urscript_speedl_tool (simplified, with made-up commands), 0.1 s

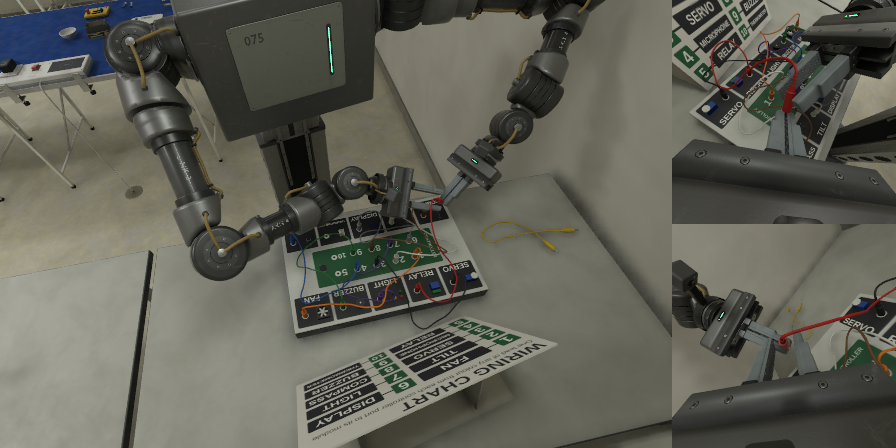R 190 643 504, 95 31 -2, -19 53 -83, 27. L 218 663 518, -63 65 -44, -57 0 82, 2. Base. Camera 831, -5 82 57, 100 6 0

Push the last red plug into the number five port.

right: speedl(in_tool([0.000, 0.000, 0.000, 0.00, 0.00, 0.00]), a=5)
right: rq_move(193)
left: speedl(in_tool([0.000, 0.000, 0.000, 0.00, 0.00, 0.00]), a=5)
left: rq_move(255)
set_base([0.000, 0.000, 0.00])
